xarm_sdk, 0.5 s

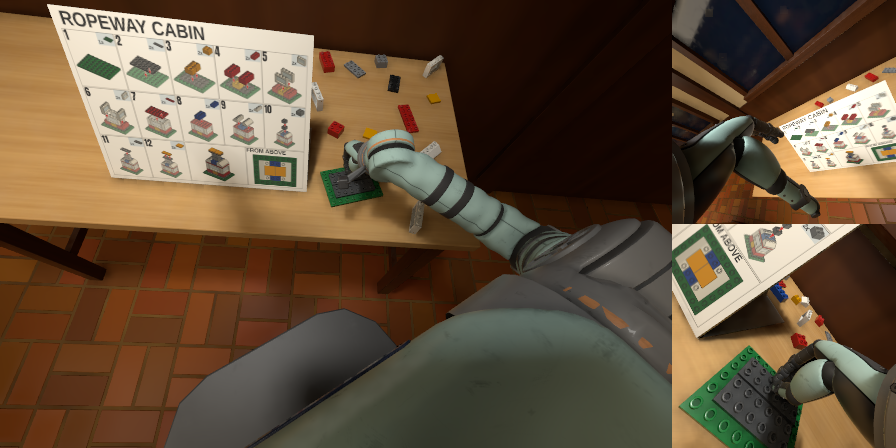R 450 -306 729, 2 0 -100, 97 -23 1, 0, tips 13 37 103, 17 44 104, 4 40 104. L 467 5 1179, 0 0 -100, -100 0 0, 81, tips 13 10 103, 18 -89 104, 3 -90 105. Base. Head -30 55. Camera 152 -36 1279, 32 -29 -90, -49 -87 10
right.set_servo_cartesian([450.4, -305.9, 728.9, 179.1, -0.2, 77.0])
right.set_gripper_position(0)
right.move_thumb(12.8, 36.9, 102.8)
right.move_index(17.3, 43.8, 103.8)
right.move_middle(3.7, 40.5, 104.2)
left.set_servo_cartesian([466.6, 4.6, 1178.9, -179.9, 0.0, -89.9])
left.set_gripper_position(850)
left.move_thumb(12.7, 10.3, 103.3)
left.move_index(17.8, -89.0, 104.3)
left.move_middle(3.4, -89.5, 105.2)
base.move(0.0, 0.0, 0.0)
head.move(-30.0, 55.0)

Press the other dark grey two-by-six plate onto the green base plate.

right.set_servo_cartesian([447.5, -305.4, 714.5, 179.9, 0.1, 77.1])
right.move_thumb(14.1, 45.3, 99.5)
right.move_index(16.7, 39.1, 102.4)
right.move_middle(3.7, 37.9, 103.4)
left.set_servo_cartesian([467.7, 3.8, 1178.7, -179.9, 0.1, -90.0])
head.move(-29.9, 54.9)
